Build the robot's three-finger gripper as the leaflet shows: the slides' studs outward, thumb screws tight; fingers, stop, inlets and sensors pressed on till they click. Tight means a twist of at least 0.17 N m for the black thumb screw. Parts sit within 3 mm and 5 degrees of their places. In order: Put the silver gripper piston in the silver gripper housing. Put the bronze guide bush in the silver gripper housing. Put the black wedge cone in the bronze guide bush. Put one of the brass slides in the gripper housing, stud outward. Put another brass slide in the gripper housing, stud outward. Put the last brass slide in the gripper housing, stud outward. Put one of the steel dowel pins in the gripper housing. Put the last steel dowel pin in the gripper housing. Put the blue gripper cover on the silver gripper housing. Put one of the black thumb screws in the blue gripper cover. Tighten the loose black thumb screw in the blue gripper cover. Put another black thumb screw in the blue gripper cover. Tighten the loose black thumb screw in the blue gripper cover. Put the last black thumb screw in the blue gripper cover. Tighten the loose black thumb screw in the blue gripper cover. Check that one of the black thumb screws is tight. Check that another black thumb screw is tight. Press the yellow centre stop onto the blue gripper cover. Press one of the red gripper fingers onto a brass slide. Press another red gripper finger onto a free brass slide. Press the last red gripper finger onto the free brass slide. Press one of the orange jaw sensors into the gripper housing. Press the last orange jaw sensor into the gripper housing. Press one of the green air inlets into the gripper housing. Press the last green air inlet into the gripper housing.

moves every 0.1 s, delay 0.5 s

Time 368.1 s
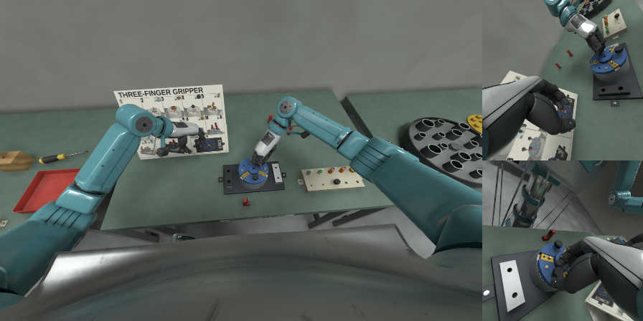C558 R524637339500600500428500430021t515529624i524565625m506564626e581578301 L459620344500600500428500431030t515476624i524430625m506431625e405592270

R502500499500556499500t502515495i499494498e551518478
R501500498500557499500m500496498
R500500498500558500500t504514496i499493498m500494498
R500500498500558501500
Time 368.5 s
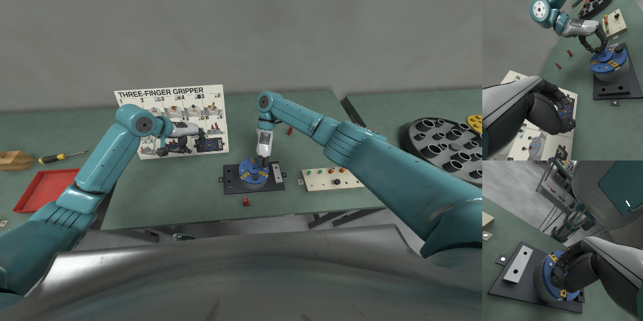C558 R524636339500600500472500404017t515531624i524564625m506561625e565572308 L459620344500600500428500431030t515476624i524430625m506431625e405592270

R500500498500558501500
R499500498500557501500
R498500498500556501500t504513496i499494498m499495498e511523465
R498500498500556501500t505512497i499495499m499496499
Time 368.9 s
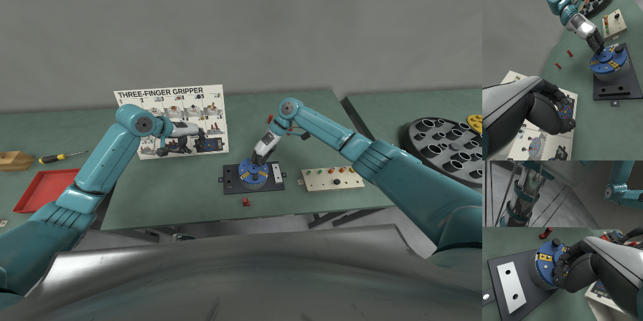C558 R524637340502600501412502453014t513533623i524563625m506560624e583579300 L459620344500600500428500431030t515476624i524430625m506431625e405592270

R498500498500557501500e481533466
R497500499501557500500t505511497m500497499
R497500499501558500500
R497500500501544500500t504510497i500496499
